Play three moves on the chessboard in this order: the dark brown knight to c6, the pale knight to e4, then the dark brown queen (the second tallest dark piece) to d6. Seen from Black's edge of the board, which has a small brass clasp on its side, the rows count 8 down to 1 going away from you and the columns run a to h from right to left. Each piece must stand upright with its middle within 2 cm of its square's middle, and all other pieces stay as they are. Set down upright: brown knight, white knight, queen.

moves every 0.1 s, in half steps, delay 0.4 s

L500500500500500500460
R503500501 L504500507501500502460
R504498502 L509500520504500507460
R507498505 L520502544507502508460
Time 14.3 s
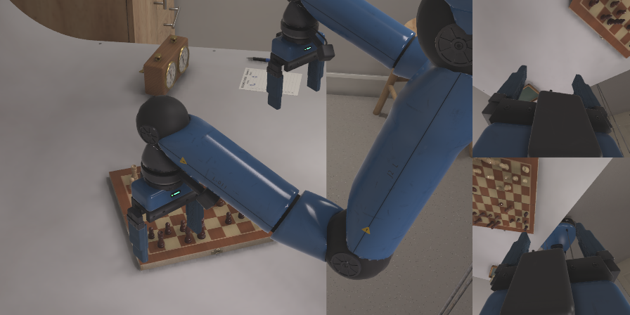C537 R529705574500600500576500564094e596664534 L475715480500600500576500564094e543680445

R509498508 L534502571509502508460
R513500511 L543502591511504507462
R514500513 L547504602511504507500
R517500513 L548504608511504507500
R518500515 L549506610511504507500
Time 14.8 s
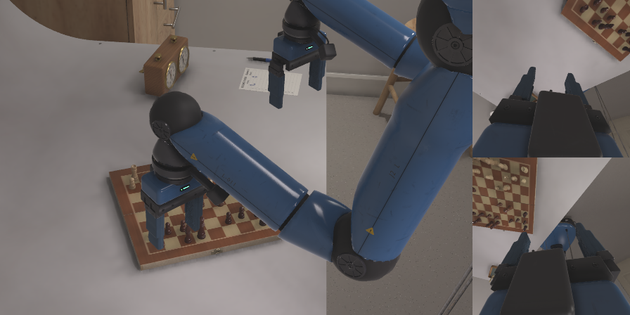C537 R531705574500600500576500564094e597664534 L478715487496600504577501564054e545681445

R520500519 L549504610511504507500
R522500518 L551504609511504507500
R521500516 L552504611513504506500
R518500515 L549504610513504506500
R514498513 L546504605511504507500
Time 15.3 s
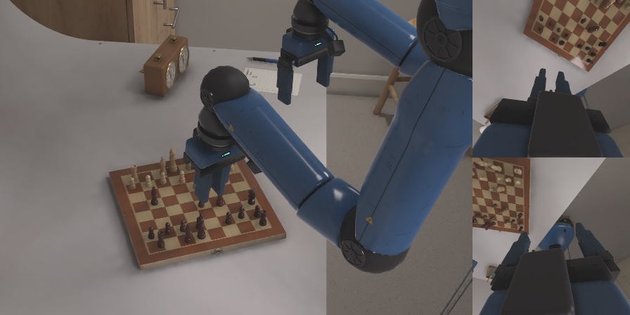C537 R535705578500600500576500564094e599665535 L491716515489598513579501561023e549681449

R512500509 L544502597511502507500
R508500507 L535502577510502506500
R507500505 L525502555507502505500
L512500530
L504498511
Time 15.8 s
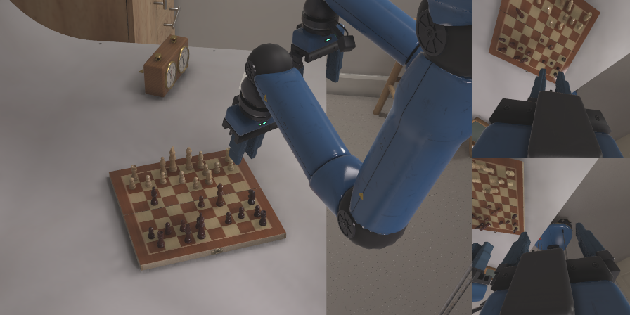C537 R540705582500600500576500564094e602666536 L505718544482596524581500558023e550679459

hold
hold
hold
R500504500 L500504500
R500514500e500516500 L502516499e501516497
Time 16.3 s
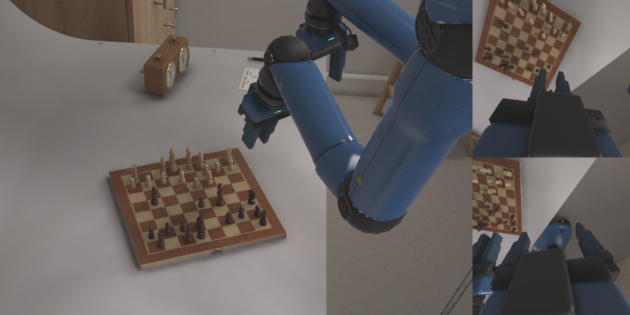C537 R541706583500600500576500564094e603667537 L510718554480594528582500558023e550677465

R500530500e500534500 L501530497e499534498
R500544500e500544500 L499542498e499544498
R500552500e502544499 L498552501e499544498
R500550500e502544499 L500550500e501542497
R500544500e502542499 L500544500e499542498
R500538500e500540500 L500538500e500542500
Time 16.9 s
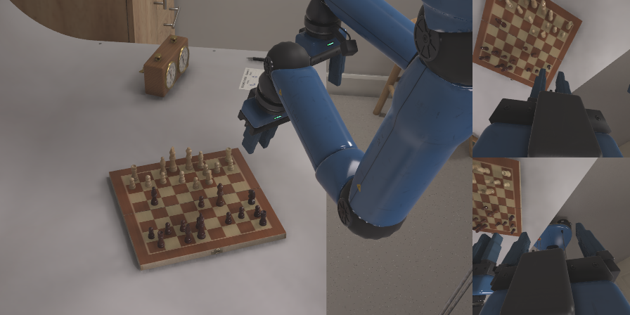C537 R541709583500600500576500564094e603670537 L510722554480594528582500558023e550681464

R500540500e500542500 L500540500e500542500
R500540500e500542500 L500540500e500542500
R500540500e500542500 L500540500e500542500
R500532500e498540501 L500532500e500540500
R500518500e498530501 L500518500e498532501
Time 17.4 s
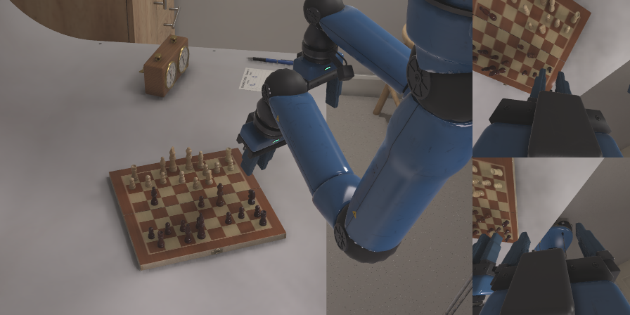C537 R541723583500600500576500564094e603682536 L510735554480594528582500558023e550693464

hold
L502500499
R502500499
hold
hold
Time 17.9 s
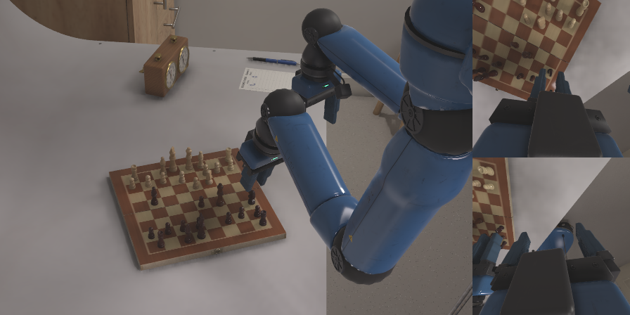C537 R541732583500600500576500564094e603693537 L510744554480594528582500558023e550704465

L500514500
L500526500
L502532499
L500528500502502499500
L500520500
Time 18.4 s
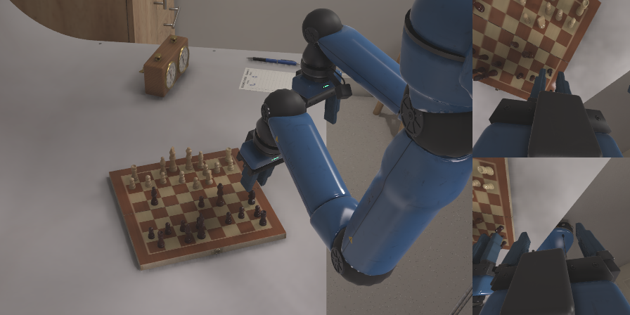C537 R541732583500600500576500564094e603693537 L510744554480594528582500558023e550704465

L500512500
L502506499
hold
hold
hold
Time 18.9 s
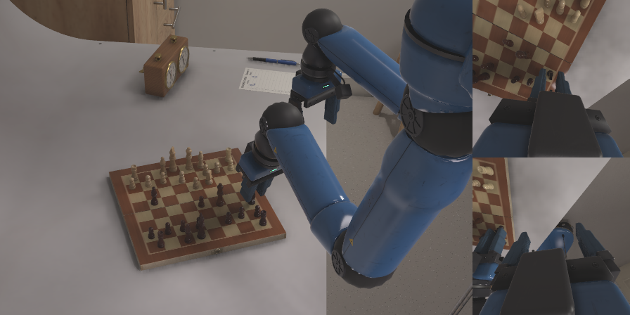C537 R541732583500600500576500564094e603693537 L510751554481594528582499557023e550704464

L499500498500500500485
hold
L500500500
hold
hold
hold
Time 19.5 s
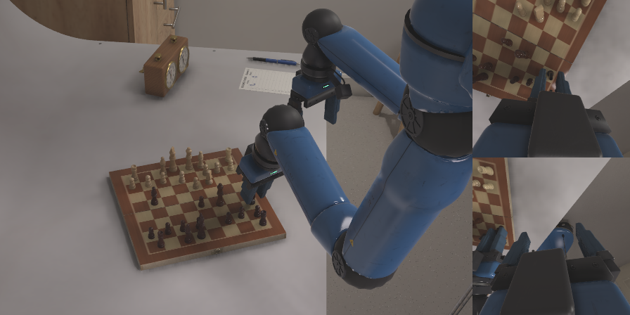C537 R541732583500600500576500564094e603693537 L510752554481594528582500557023e551704463

L500500500500500500497
hold
hold
L500486500
L500468500
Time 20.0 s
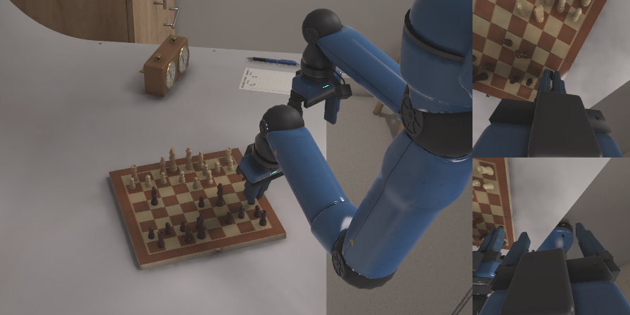C537 R541732583500600500576500564094e603693537 L510752554481594528582500557009e551704463

L501446502
L500432500
L500438500
L500456500
L500478500
hold
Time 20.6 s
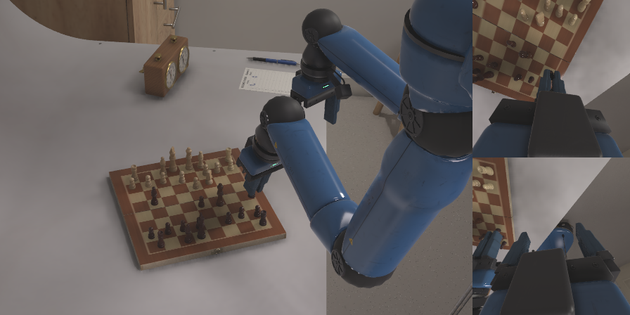C537 R541732583500600500576500564094e603693537 L510746554481594528582499557008e550704464

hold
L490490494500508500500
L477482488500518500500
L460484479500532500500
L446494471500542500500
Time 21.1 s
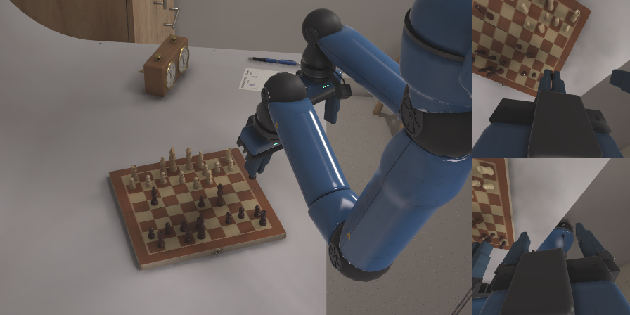C537 R541732583500600500576500564094e603693537 L510736554481594528582499557008e549703466

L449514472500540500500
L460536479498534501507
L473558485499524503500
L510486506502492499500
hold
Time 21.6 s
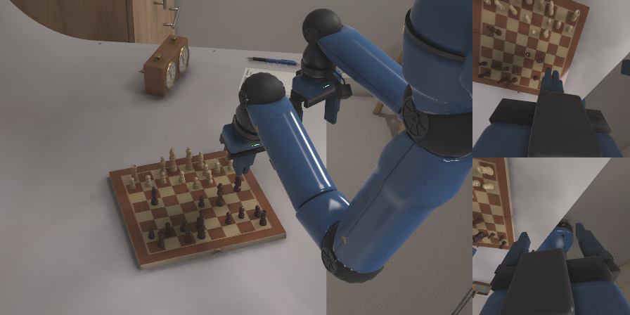C537 R541732583500600500576500564094e603693537 L502733550488594532593500537002e546703465

L509478504
hold
hold
L500486500500500500517
L503478501497498499500
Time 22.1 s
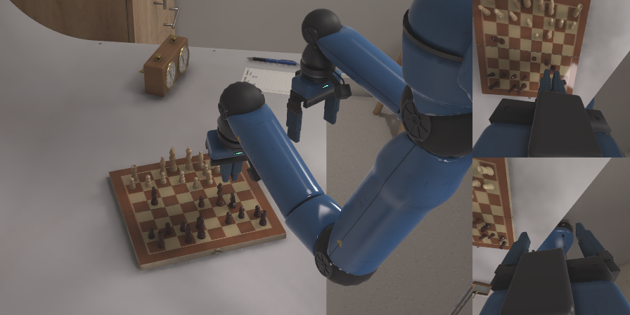C537 R541732583500600500576500564094e603693537 L498735548491594533596499527007e544703464

L505492501486488496500
L507518505477480492500
L510544506468472488500
L512558505463468484500
L508548502471476486500
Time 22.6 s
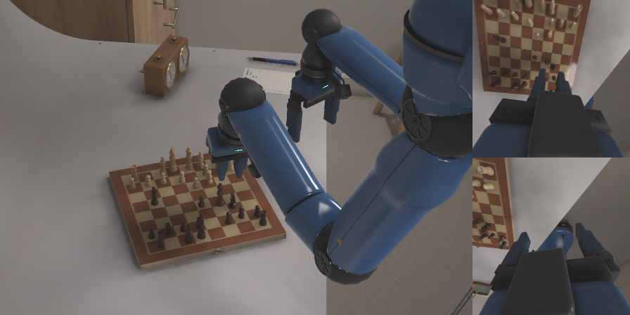C537 R541732583500600500576500564094e603693537 L499733548491594532596499528024e544703465

L505530501482484489500
L504512500490490494500
hold
hold
hold
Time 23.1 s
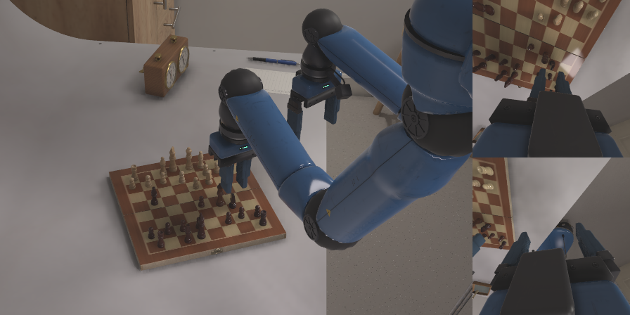C537 R541732584500600500576500564094e603693537 L501744549497600504587500550024e540696477

L500512500502502499500
L502524499
L502526499
L500522500
L500516500503502501500
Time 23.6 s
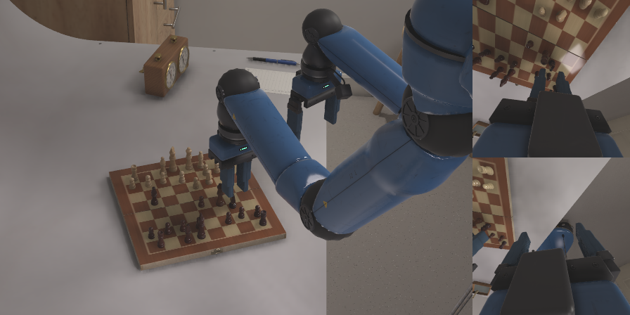C537 R541732583500600500576500564094e603693537 L502745549500600499584501554024e539695479

L500510500
hold
hold
hold
L502500499500500500484
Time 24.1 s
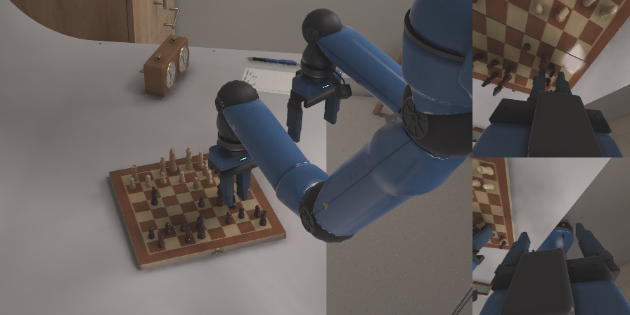C537 R541732583500600500576500564094e603693537 L502751549500600500585500553024e539695478

hold
hold
hold
L500500500
hold
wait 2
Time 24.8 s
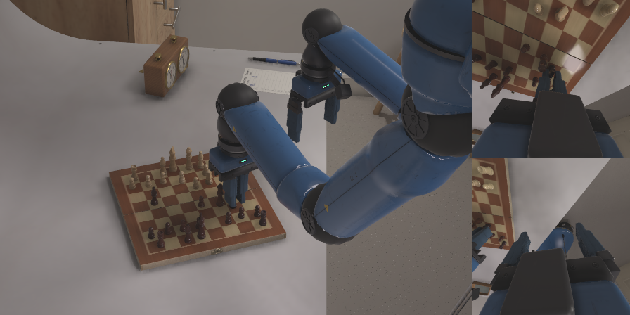C537 R541732583500600500576500564094e603693537 L502752549500600501585500552008e539696478

L500486500
L500468500
L500446500
L500432500
L500440500
L500456500
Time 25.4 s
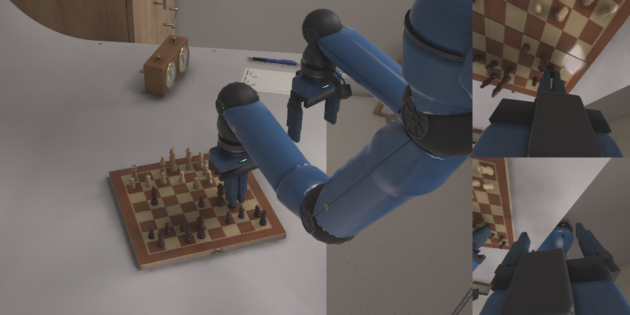C537 R541732583500600500576500564094e603693537 L502751549500600501585500552008e539696478

L500478500
L500492500
hold
L500500500
L499502498
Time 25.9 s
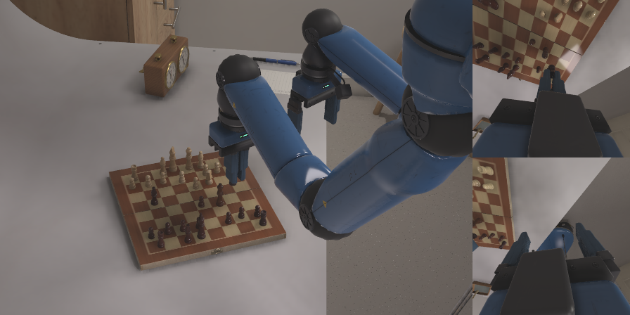C537 R541732583500600500576500564094e603693537 L502736549500600501585500552008e538694480

L491504492
L481508483498498501500
L477518481
L480530481
L486548487
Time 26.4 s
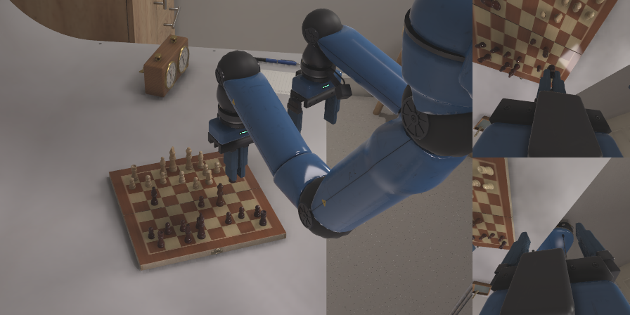C537 R541732583500600500576500564094e603693537 L501736549500600501585500552008e538694480

L491558492
L495550496
L499536498500500500500
L500522500
L502512499
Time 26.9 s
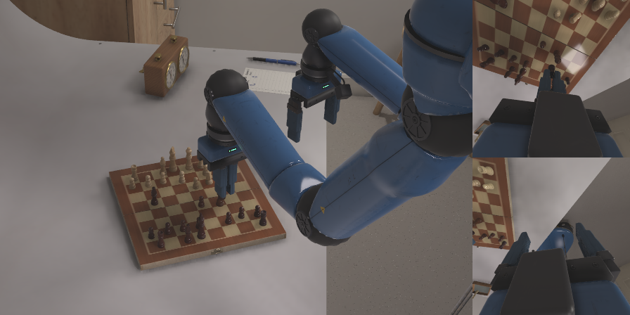C537 R541732583500600500576500564094e603693537 L496745545500600500585500553008e537695477

L500504500
hold
hold
L502502499500500500515
hold
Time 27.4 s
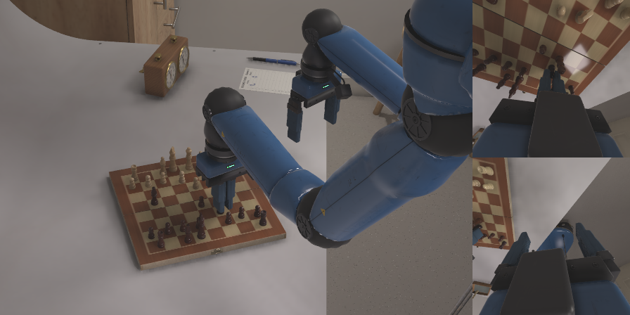C537 R541732583500600500576500564094e603693537 L496752545500600500585500553008e537696476

hold
hold
hold
hold
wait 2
L500484500
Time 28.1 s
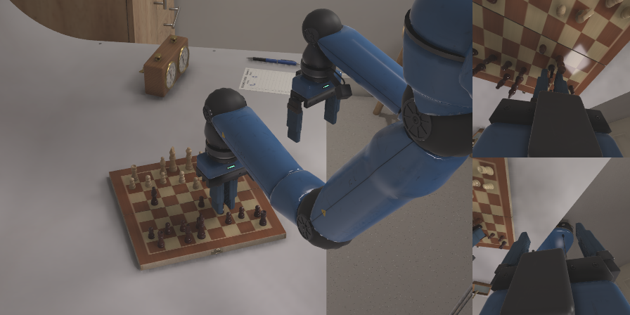C537 R541732583500600500576500564094e603693537 L496752545500600500585500553023e537696476

L498470501
L496456509500508500500
L495450519500520500500
L489456537503538501500
L483472551505554501500
L479488560505564501500
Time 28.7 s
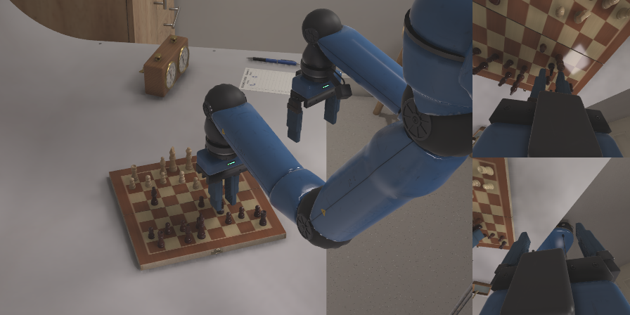C537 R541732583500600500576500564094e603693537 L496749545500600500585500553023e537696476

L478498566507570500500
L479508563507568500500
L481514555507558500500
L486520540506542499500
L492522526504528500500
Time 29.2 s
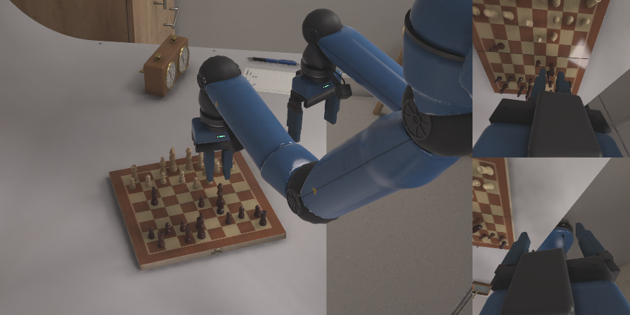C537 R541732583500600500576500564094e603693537 L492740556500600503599500516023e533689485

L497514511503514501500
hold
L500500500
hold
hold
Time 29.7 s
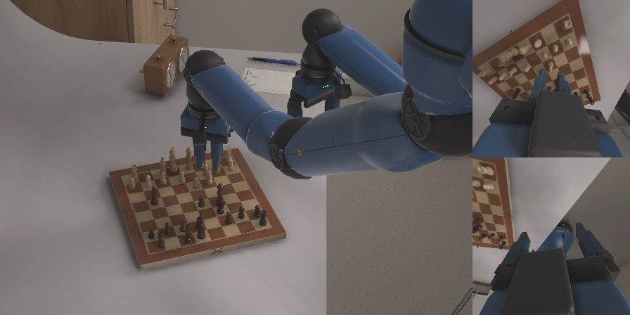C537 R541732583500600500576500564094e603693537 L488745569503600508595499468023e526677496

L500512500
L502524499
L502526499
L501524502
L500518500
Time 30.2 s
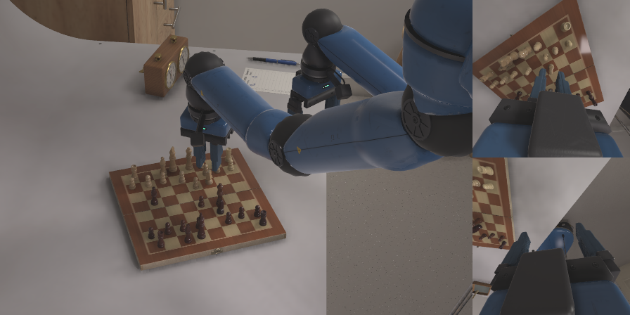C537 R541732583500600500576500564094e603693537 L488745569503600508594500466023e526677496

L500510500
L500504500
hold
hold
L502500499500500500485
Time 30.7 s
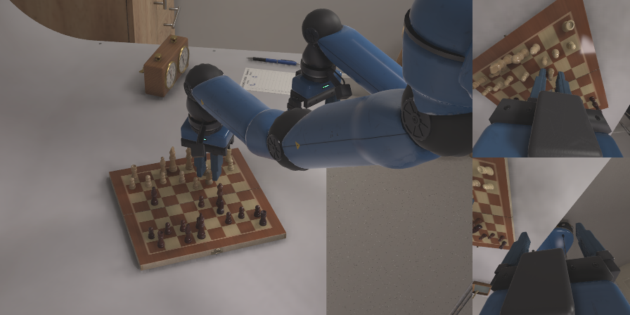C537 R541732583500600500576500564094e603693537 L488752569503600508594500466023e526675497

hold
hold
hold
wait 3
L500498500500500500497
hold
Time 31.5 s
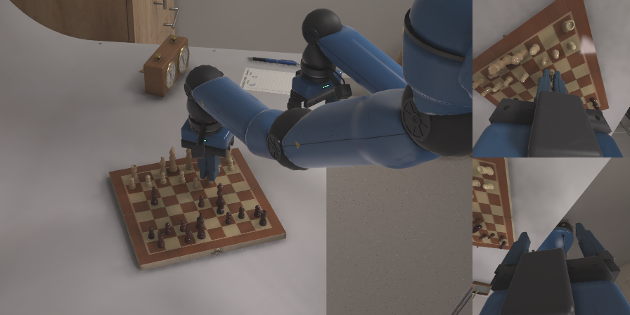C537 R541732583500600500576500564094e603693537 L488752569503600508594500466009e526675497

hold
hold
L499492498
L499480498
L500466500
L500458500
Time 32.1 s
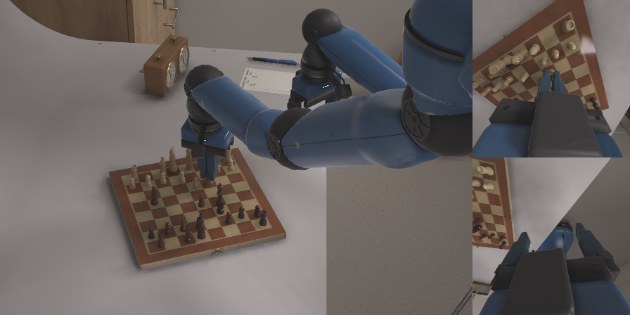C537 R541732583500600500576500564094e603693537 L488752569503600508594500466008e526675497

L500460500
L500472500
L500486500
hold
hold
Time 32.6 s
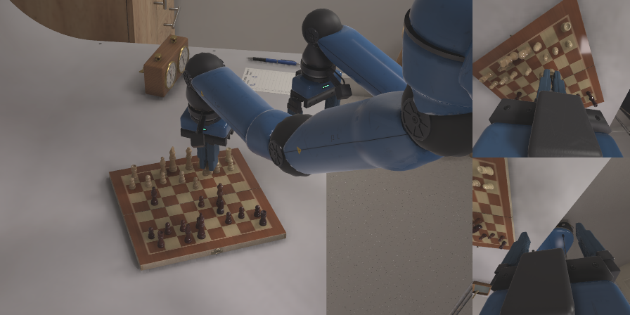C537 R541732583500600500576500564094e603693537 L488744569503600508594500466008e526677496

hold
L490494487
L478490474
L463496459500502500500
L454504453
L459522457
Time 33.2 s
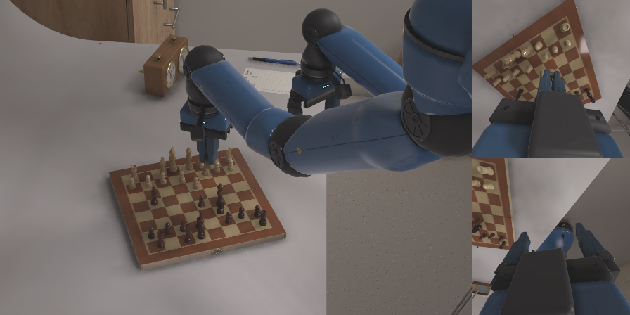C537 R541732583500600500576500564094e603693537 L488742569503600508594500466008e526677496

L471538466
L485544481
L493540492
L497528499
L498514501
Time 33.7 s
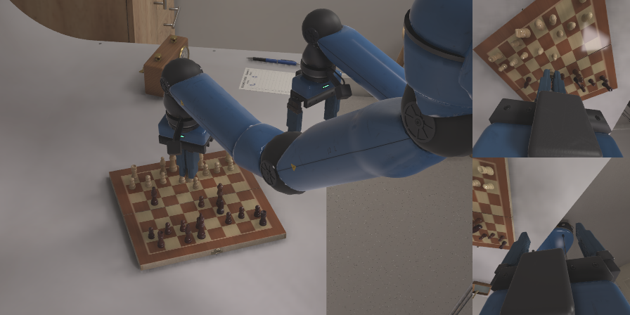C537 R541732583500600500576500564094e603693537 L478744559503600508594500465008e523681490

L500504500
L502502499
hold
hold
L500498500500500500518
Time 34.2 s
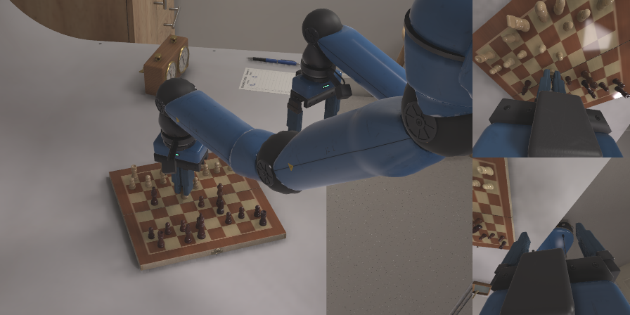C537 R541732583500600500576500564094e603693537 L476752557503600508594500466008e521680489

hold
hold
hold
hold
hold
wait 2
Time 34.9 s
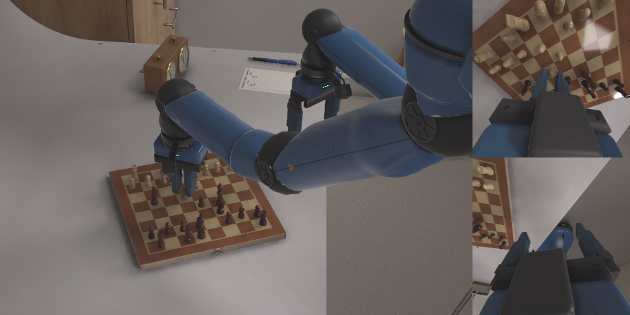C537 R541732583500600500576500564094e603693537 L476752557503600508594500466026e521680489

L500488500
L502474499
L506460499
L514450496498498501500
L528456493497496502500
L544470488495494503500
L561484486492492502500
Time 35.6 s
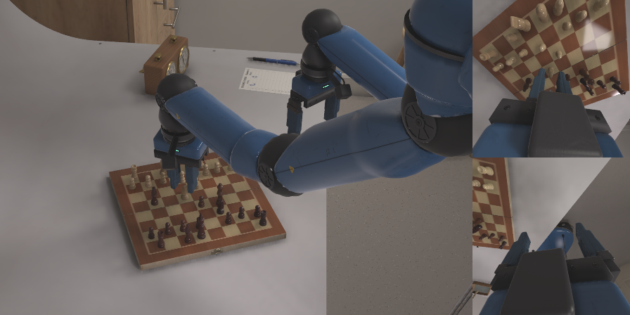C537 R541732583500600500576500564094e603693537 L476748557503600508594500466026e522681489

L567494484489490502500
L555500487492492502500
L537500492496494500500
L519500496
hold
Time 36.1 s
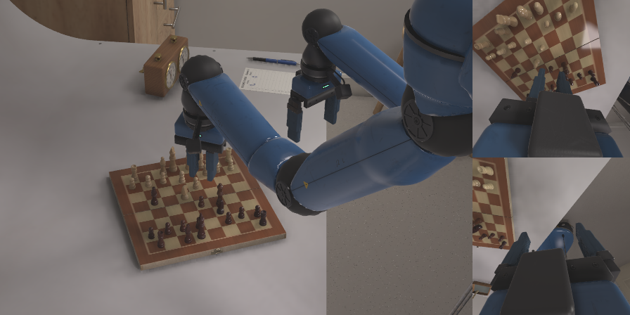C537 R541732583500600500576500564094e603693537 L488740554500600504596501471026e529687485

L502500499
L502500499498500501500
hold
hold
L498512501
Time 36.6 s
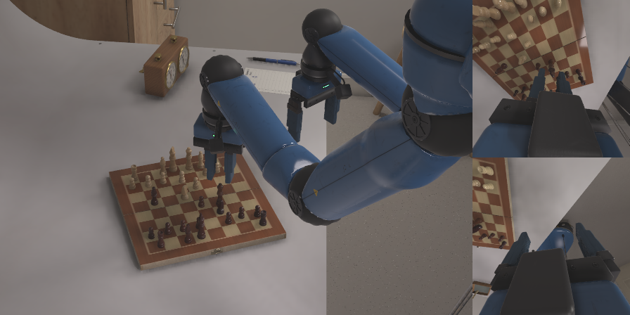C537 R541732583500600500576500564094e603693537 L494740552500600501597500474026e534691483

L498524501
L499528498502500499500
L499524498
L500518500
L500510500
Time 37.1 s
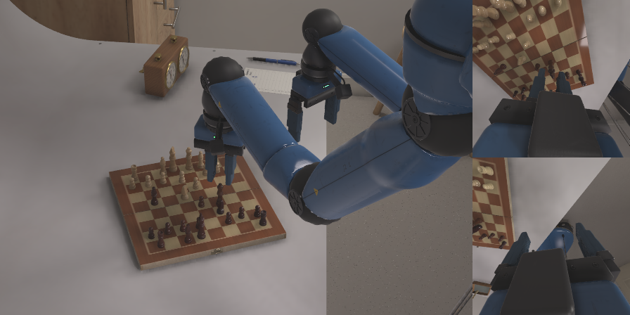C537 R541732583500600500576500564094e603693537 L494742553499600500597500474026e534691484

L500504500
hold
hold
hold
L502500499500500500483
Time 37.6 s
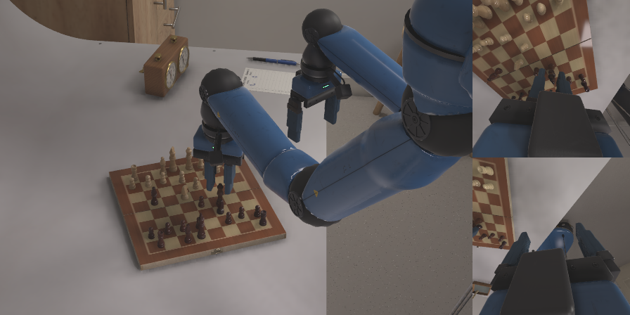C537 R541732583500600500576500564094e603693537 L494747552500600501597500474026e534691483

hold
hold
hold
hold
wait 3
L498486501
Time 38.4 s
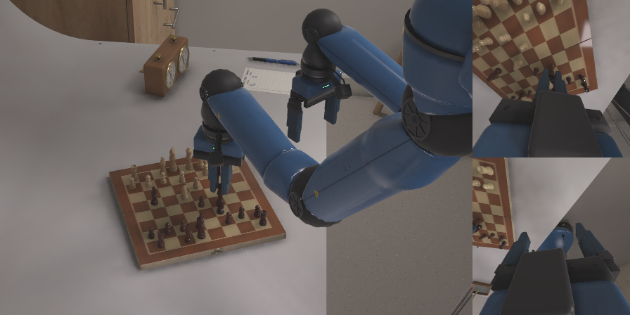C537 R541732583500600500576500564094e603693537 L494747552500600501597500474012e534691483

L498470501
L498452501
L500442500
L500446500
L500460500
L500480500
hold
